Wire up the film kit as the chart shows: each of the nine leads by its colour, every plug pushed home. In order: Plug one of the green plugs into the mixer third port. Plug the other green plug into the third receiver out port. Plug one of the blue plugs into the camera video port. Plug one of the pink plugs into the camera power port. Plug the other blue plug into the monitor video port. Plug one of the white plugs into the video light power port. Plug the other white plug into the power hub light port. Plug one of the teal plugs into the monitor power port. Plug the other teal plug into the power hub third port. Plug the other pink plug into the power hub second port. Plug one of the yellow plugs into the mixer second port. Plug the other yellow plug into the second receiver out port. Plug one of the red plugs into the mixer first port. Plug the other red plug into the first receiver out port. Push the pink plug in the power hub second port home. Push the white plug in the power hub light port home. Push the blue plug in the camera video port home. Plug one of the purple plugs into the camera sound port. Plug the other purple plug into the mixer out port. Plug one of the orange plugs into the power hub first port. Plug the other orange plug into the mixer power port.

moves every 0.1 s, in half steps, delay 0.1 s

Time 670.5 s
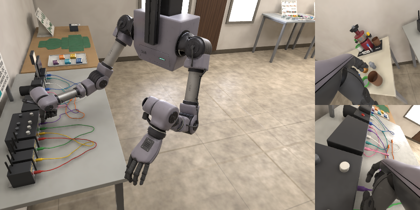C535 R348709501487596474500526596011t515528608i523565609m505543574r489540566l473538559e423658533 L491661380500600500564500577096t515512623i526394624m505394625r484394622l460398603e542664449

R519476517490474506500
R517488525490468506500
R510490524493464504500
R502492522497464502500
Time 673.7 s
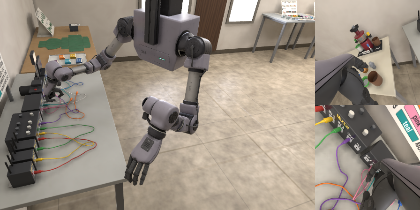C535 R353699541527589538416541464011t515528608i523565609m505543574r489540566l473538559e418654589 L491661380500600500564500577096t515512623i526394624m505394625r484394622l460398603e542664449

R503498521509466492500
R504500523509466492500
R504500526511466491500
R504500523510466489500
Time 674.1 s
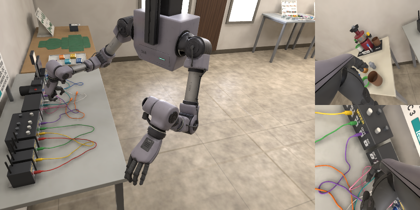C535 R354699547520584551430549447011t515528608i523565609m505543574r489540566l473538559e417651593 L491661380500600500564500577096t515512623i526394624m505394625r484394622l460398603e542664449

R504500523510466489500
R504502523510468489500
R506504522510468489500
R505502520510466489500
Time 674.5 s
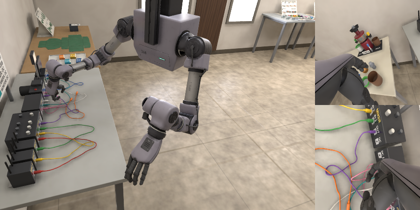C535 R354699552512578561449558436011t515528608i523565609m505543574r489540566l473538559e416649596 L491661380500600500564500577096t515512623i526394624m505394625r484394622l460398603e542664449

R505502520510466489500
R504504523512468488500
R504506523512468488500
R504504519509468488500
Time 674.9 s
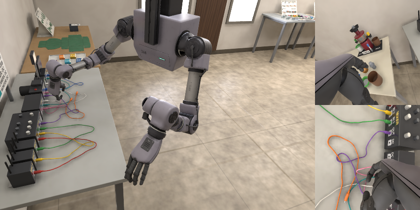C535 R355700557502572569471567431011t515528608i523565609m505543574r489540566l473538559e416648597 L491661380500600500564500577096t515512623i526394624m505394625r484394622l460398603e542664449

R504504519509468488500
R505504520511468487500
R508504521510468485500
R508504521507468484500
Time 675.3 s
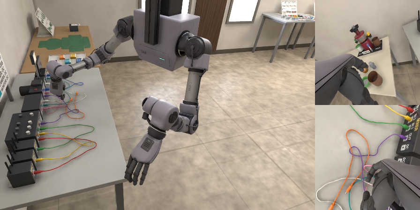C535 R356701562492567573496573432011t515528608i523565609m505543574r489540566l473538559e416648598 L491661380500600500564500577096t515512623i526394624m505394625r484394622l460398603e542664449

R505504525505468485500
R504504526505466485500
R505504525503466485500
R507504524500468484500
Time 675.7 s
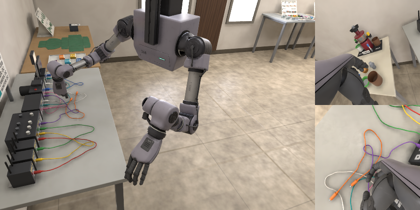C535 R356701567480566572521575437011t515528608i523565609m505543574r489540566l473538559e415645602 L491661380500600500564500577096t515512623i526394624m505394625r484394622l460398603e542664449

R508504525500468484500
R507504528498468485500
R506504526496470486500
R507504528497470483500
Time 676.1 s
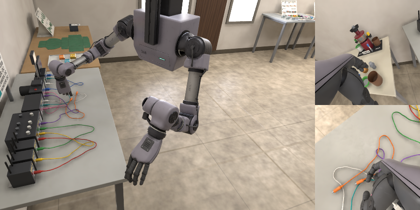C535 R358702573471570565544570444011t515528608i523565609m505543574r489540566l473538559e413637609 L491661380500600500564500577096t515512623i526394624m505394625r484394622l460398603e542664449

R507504528496470481500
R507504531497470479500
R506504534500472477500
R506506534499474475500
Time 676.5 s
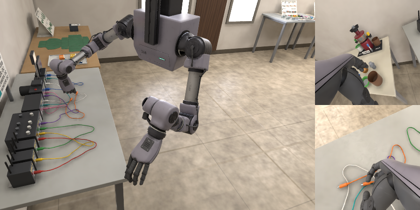C535 R359704579468576557566561456011t515528608i523565609m505543574r489540566l473538559e410629613 L491661380500600500564500577096t515512623i526394624m505394625r484394622l460398603e542664449

R507506535500476472500
R507506535500478472500
R506506534500478472500
R507506535499478470500
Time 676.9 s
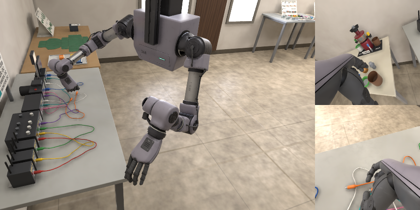C535 R361705586475582552584545469011t515528608i523565609m505543574r489540566l473538559e409628613 L491661380500600500564500577096t515512623i526394624m505394625r484394622l460398603e542664449

R507506535496480470500
R505510532493482469500
R505514527492484470500
R504518526487486470500
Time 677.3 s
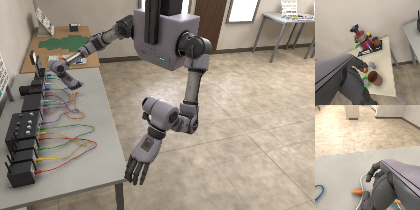C535 R362708593488589545595523480011t515528608i523565609m505543574r489540566l473538559e409632609 L491661380500600500564500577096t515512623i526394624m505394625r484394622l460398603e542664449

R501524525484488472500
R499536514487492482500
R499546505490496492500
R500546500495498496500
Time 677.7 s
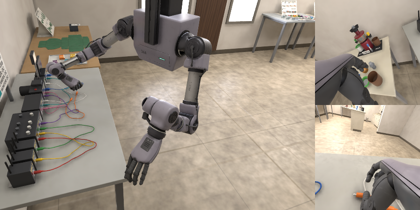C535 R363715596499594534599506485011t515528608i523565609m505543574r489540566l473538559e409640600 L491661380500600500564500577096t515512623i526394624m505394625r484394622l460398603e542664449

R500534500
R499518498
hold
hold
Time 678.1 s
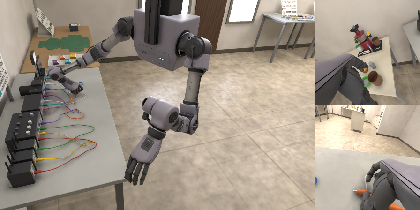C535 R363720596500594534599506485011t515528608i523565609m505543574r489540566l473538559e409644596 L491661380500600500564500577096t515512623i526394624m505394625r484394622l460398603e542664449

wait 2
R499504503
R498508504
R498510504500498500500
R498512504
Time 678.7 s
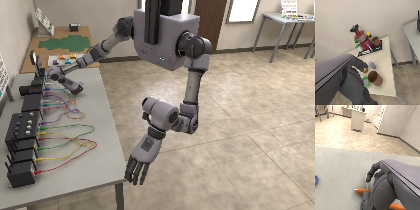C535 R362721597499594534599506485011t515528608i523565609m505543574r489540566l473538559e409645594 L491661380500600500564500577096t515512623i526394624m505394625r484394622l460398603e542664449

R499512505
R498510504
R498510504500498500500
R498510501
